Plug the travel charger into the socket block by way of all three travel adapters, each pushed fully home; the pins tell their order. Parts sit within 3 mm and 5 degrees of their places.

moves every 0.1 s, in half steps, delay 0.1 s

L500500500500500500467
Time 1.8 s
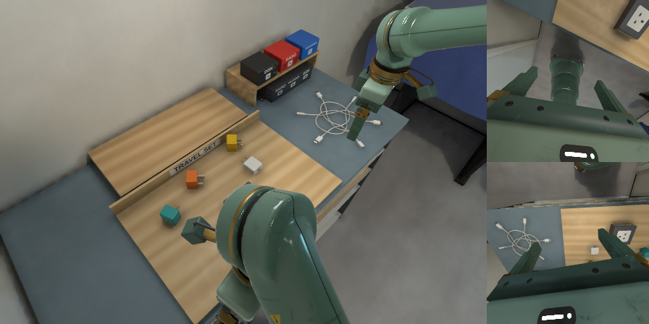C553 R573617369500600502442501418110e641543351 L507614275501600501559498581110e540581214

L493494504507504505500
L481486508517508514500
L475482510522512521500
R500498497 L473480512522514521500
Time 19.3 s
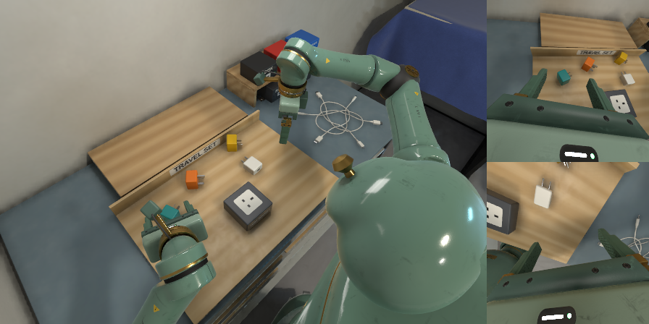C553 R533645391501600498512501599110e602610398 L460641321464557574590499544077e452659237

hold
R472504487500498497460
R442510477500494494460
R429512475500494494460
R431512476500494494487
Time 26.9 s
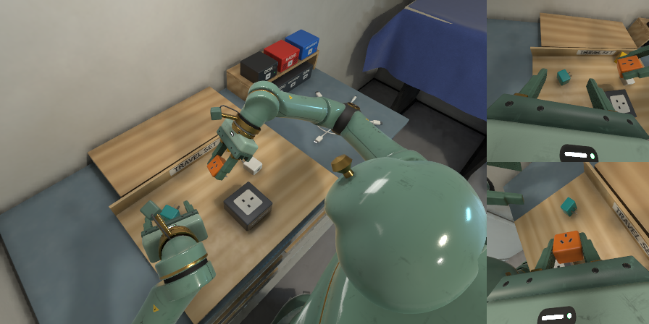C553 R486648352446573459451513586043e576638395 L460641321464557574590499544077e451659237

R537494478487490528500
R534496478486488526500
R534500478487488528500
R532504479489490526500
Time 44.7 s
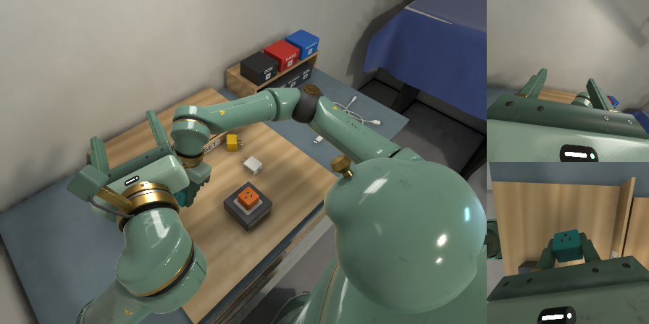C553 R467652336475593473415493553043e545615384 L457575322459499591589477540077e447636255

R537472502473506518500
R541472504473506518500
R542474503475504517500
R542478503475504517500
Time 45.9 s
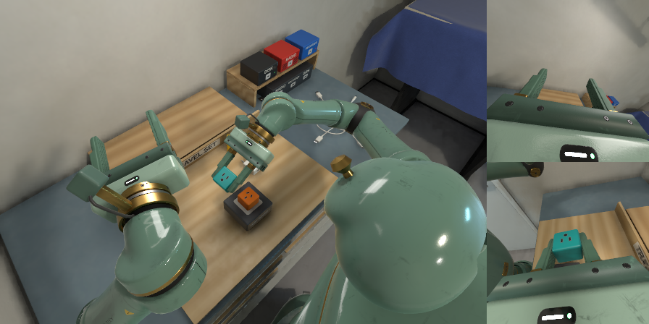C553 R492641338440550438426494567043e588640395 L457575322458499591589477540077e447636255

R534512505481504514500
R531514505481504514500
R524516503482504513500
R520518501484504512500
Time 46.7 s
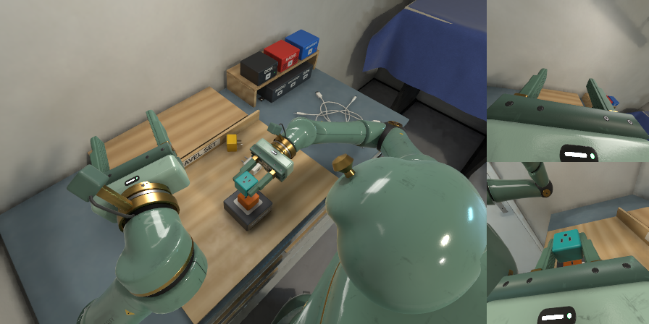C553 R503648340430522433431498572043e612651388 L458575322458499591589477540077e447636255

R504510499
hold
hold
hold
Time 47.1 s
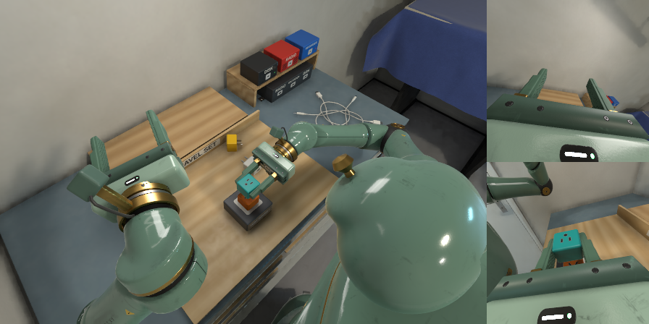C553 R504650340429522433431498572043e613651388 L458575322458499591589477540077e447636255

R503504500500498500500
R503508500
R503510500
R503508500
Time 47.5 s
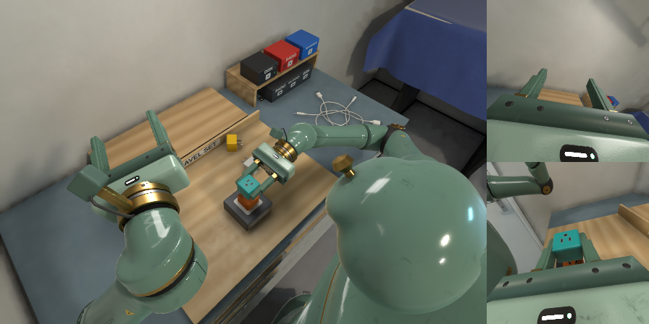C553 R504652340430522432430499572043e613652387 L458575322458499591589477540077e447636255

R503504500
hold
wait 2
R501500499
R501502499
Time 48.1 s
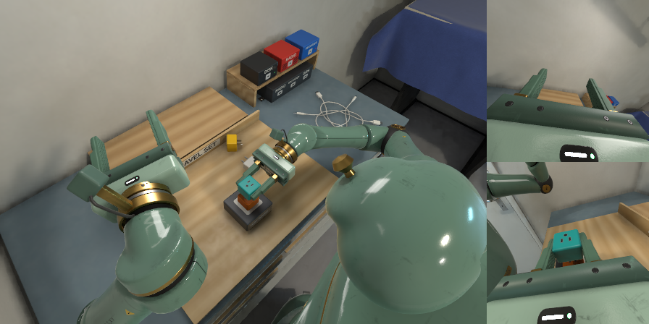C553 R505653340430522432430498572043e614652387 L458575322458499591589477540077e447636255

R500504500
R500504500
R501504499
R501504499
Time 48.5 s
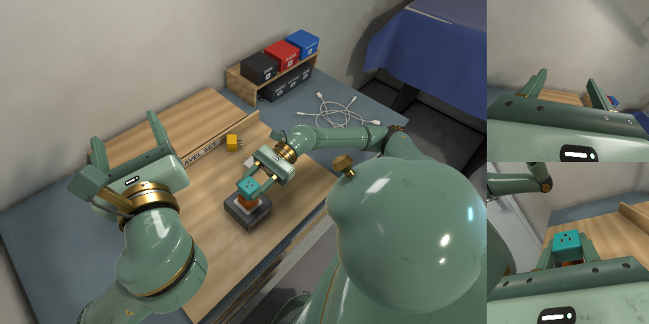C553 R505654340430522432430498572043e614653387 L458575322458499591589477540077e447636255

R501504499
R501504499
R501504499
R501504499
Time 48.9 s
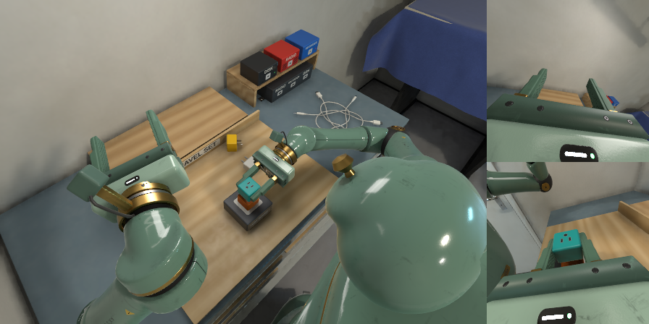C553 R505655340430522432430498572043e614653386 L458575322458499591589477540077e447636255

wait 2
R501502499
hold
R501502499
R501502499
R501504499
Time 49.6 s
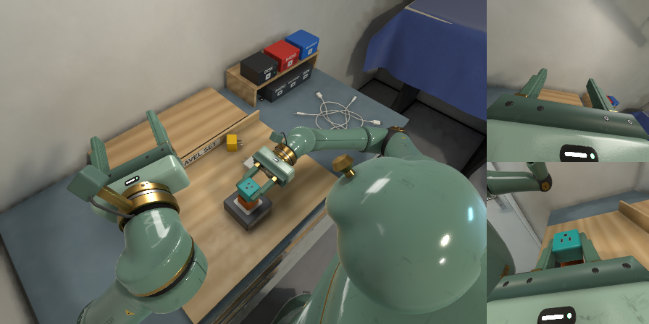C553 R504655340430522432430498572043e614653386 L458575322458499591589477540077e447636255

hold
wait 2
R500502500
R503504500
R504504499
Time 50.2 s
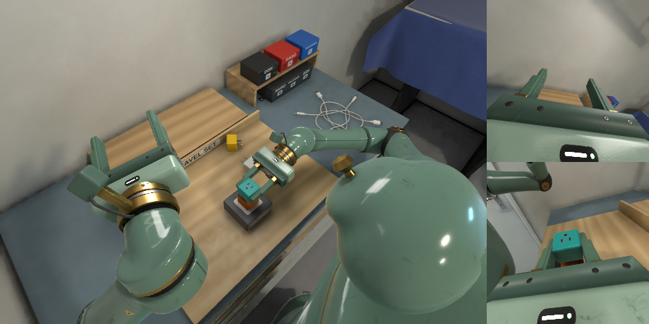C553 R504656340430522432430498572043e614654386 L458575322458499591589477540077e447636255

hold
R501504499
hold
R501504499500500500500
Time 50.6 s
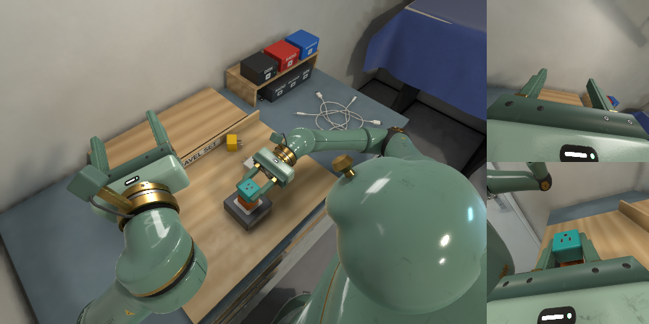C553 R505656340430522432430498572043e615654386 L458575322458499591589477540077e447636255

R500506500
hold
R500506500500500500500
R500508500
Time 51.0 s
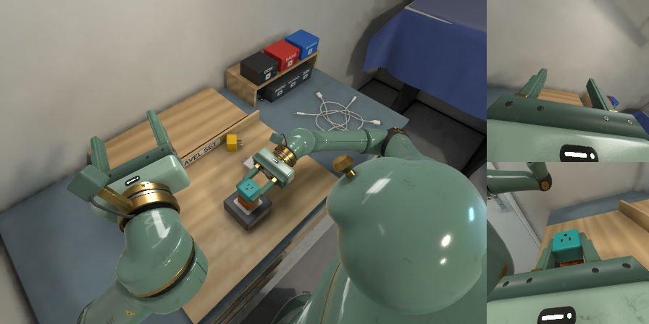C553 R505656340430521432430498572043e615654386 L458575322458499591589477540077e447636255

R500508500
R500510500500502500500
R500512500
R500512500500500500500
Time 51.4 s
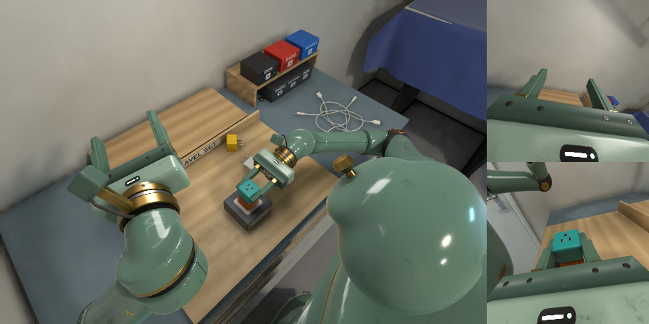C553 R505657340429520432431497572043e615655385 L458575322458499591589477540077e447636255

hold
R500512500500500500500
hold
R500512500500500500500
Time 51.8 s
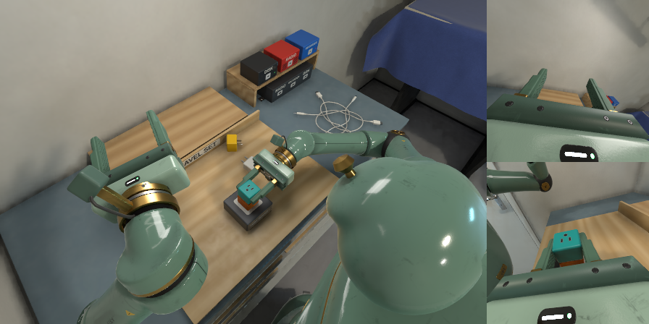C553 R505658340429519432430497572043e615656385 L458575322458499591589477540077e447636255

hold
R500512500499500499500
hold
R499514499
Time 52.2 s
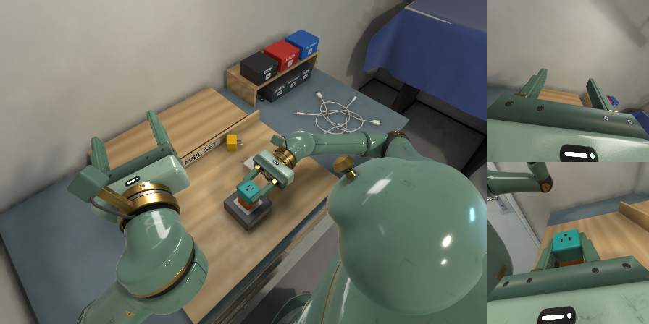C553 R505658340429518432430497572043e615656384 L458575322458499591589477540077e447636255

R500500500500500500500
hold
hold
hold
hold
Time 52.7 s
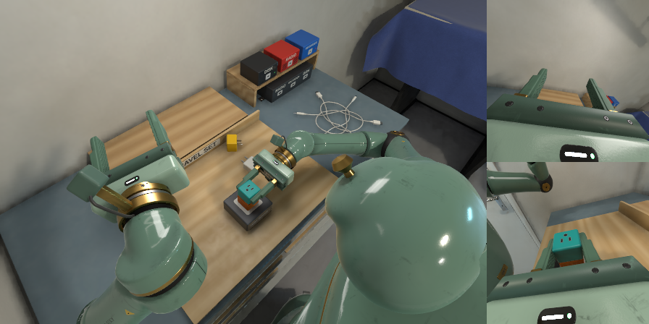C553 R505658340429518432430498572043e615656384 L458575322458499591589477540077e447636255

hold
R500504500501500499500
R500508500
R500512500503500497500
R500514500503500495500
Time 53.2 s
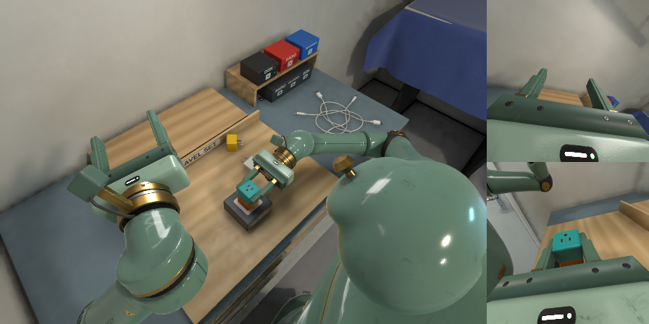C553 R505658340429518432430497571043e615656385 L458575322458499591589477540077e447636255

R500514500503500495500
R500514500503500495500
R500514500503500495500
R500514500503500495500
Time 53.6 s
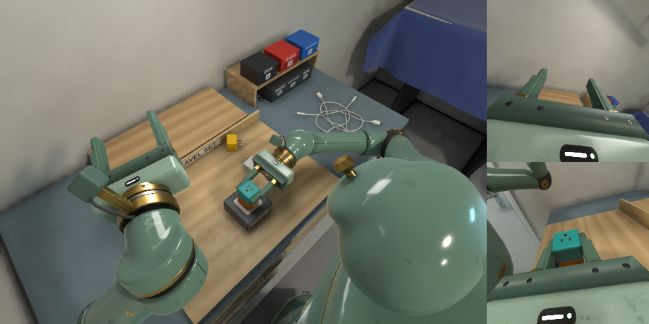C553 R504658340430522432430498571043e614655385 L458575322458499591589477540077e447636255

hold
hold
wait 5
R500504500500500500515
R500506500500500500512
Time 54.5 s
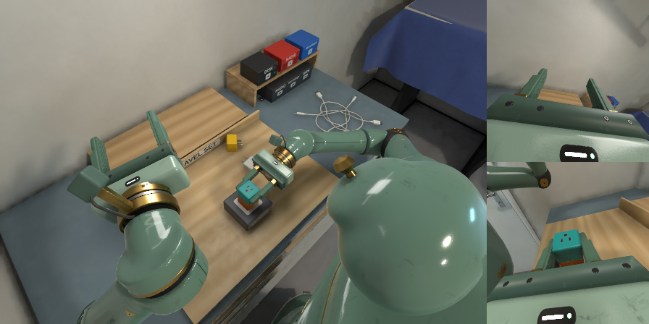C553 R504658340430522432430498571043e614655386 L458575322458499591589477540077e447636255

hold
R501498499501500501500
R503486500500500503500
R503476503498500504500
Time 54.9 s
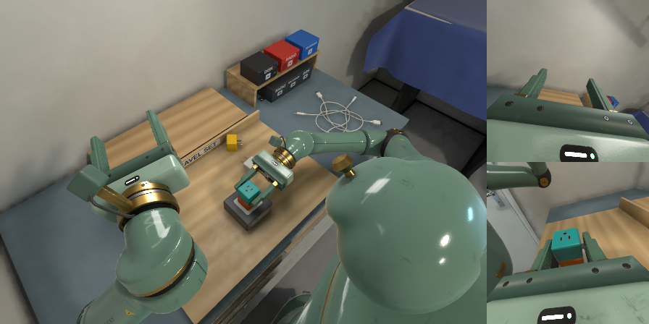C553 R504659340430522432430497571055e615655385 L458575322458499591589477540077e447636255

R501474504
R501474507
R499472511501502499500
R498474515502502496500
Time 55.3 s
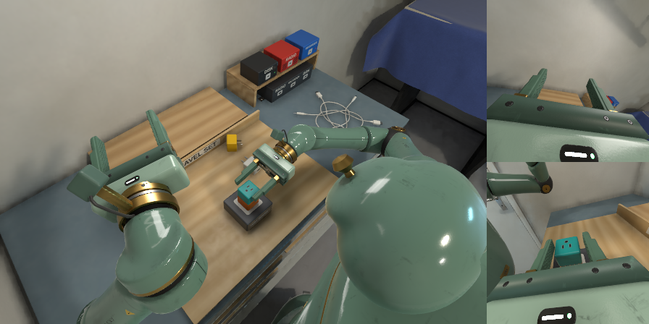C553 R505653342429520432430497572055e615653386 L458575322458499591589477540077e447636255

R496476520503504492500
R497476527505508485500
R497478530505508482500
R495480534508510482500
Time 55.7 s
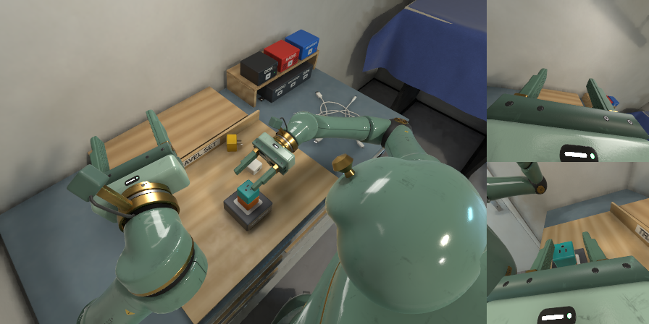C553 R504647348429530436434501575055e613646390 L458575322458499591589477540077e447636255

R495486539510510481500
R493488541510510478500
R493492544508510476500
R491494548510512475500
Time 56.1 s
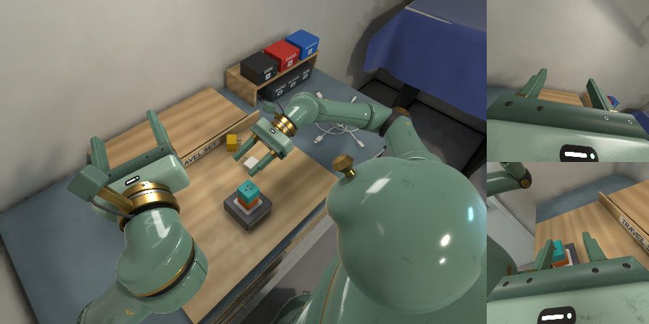C553 R502644357431546444440506580055e610639393 L458575322458499591589477540077e447636255

R491498548510512475500
R493500546511512474500
R493504549511512474500
R491506550511514474500
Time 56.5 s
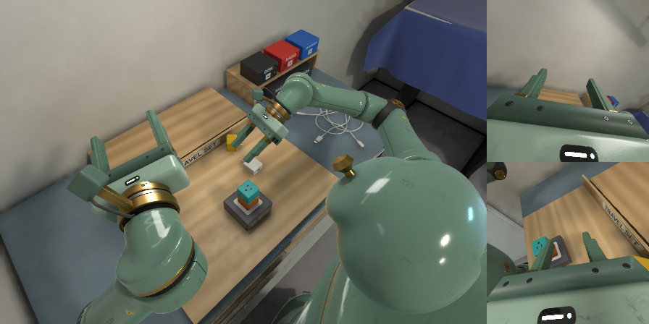C553 R500645368437563455449511586055e603634396 L458575322458499591589477540077e447636255

R493508549511514474500
R494508551513512472500
R493512549513512472500
R491514548513514472500
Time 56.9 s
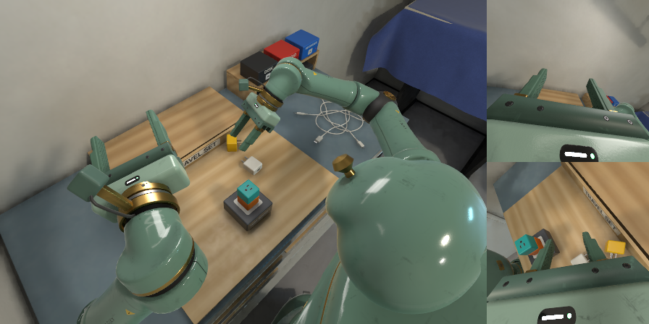C553 R499646378446577465459512590055e598630398 L458575322458499591589477540077e447636255

R493518544513514472500
R495520542511512474500
R495520542511512474500
R495522539511514474500
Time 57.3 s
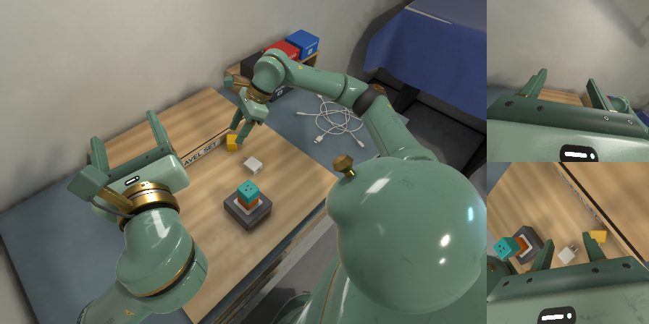C553 R497651389463590478472512595055e587624398 L458575322458499591589477540077e447636255

R495524537513512475500
R497526532513512475500
R497528527511512477500
R497528524510510478500
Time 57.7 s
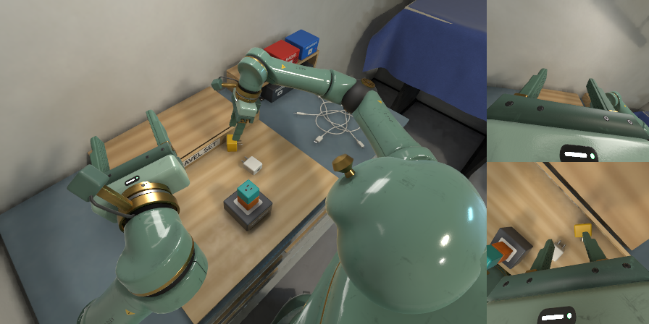C553 R496657396479597489483508598055e578620398 L458575322458499591589477540077e447636255

R497528521510510478500
R497526518508510479500
R499526514508508482500
R501524510508508485500
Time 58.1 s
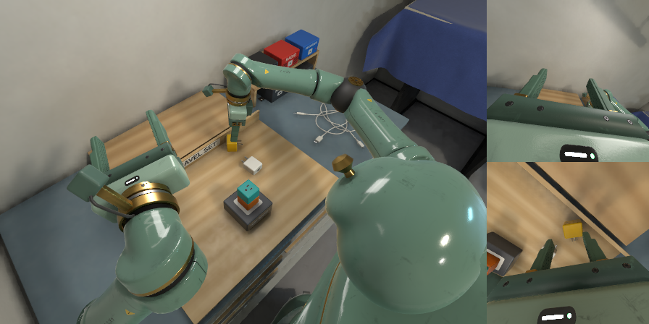C553 R495664401494600496491504600055e570618396 L457575322458499591589477540077e447636255

R501522507506506486500
R498518504503504492500
R499510501503502497500
hold
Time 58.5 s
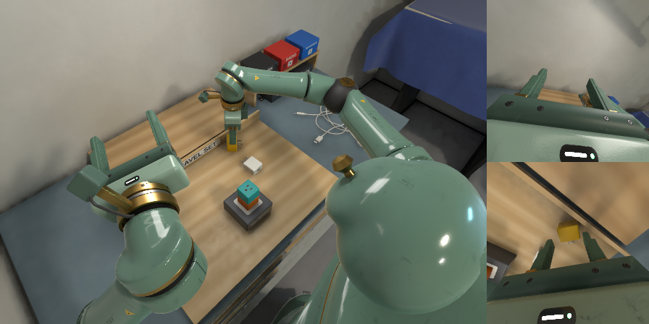C553 R495667402500600499495501600055e567618395 L457575322458499591589477540077e447636255

hold
hold
hold
R501504499
R500508497499500499500
